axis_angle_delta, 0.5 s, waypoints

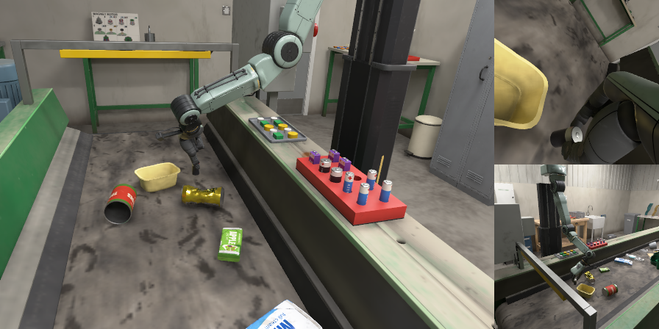R 481 -91 71, -29 0 -96, 0 -100 0, 10, tips 20 35 148, 21 74 150, 8 54 76, -14 52 68. Base. Camera 681 1051 590, -30 -86 -41, -95 30 5

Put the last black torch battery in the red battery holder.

position: -0.2 1.5 2.2; rotation: -0.04 0.17 0.99 2.9; gripper: 0.0; thumb: 0.2 1.9 -0.6; index: 0.3 -1.9 -0.7; middle: 0.0 0.0 0.0; ring: 0.0 0.0 0.0
base: 0.0 0.0 0.0
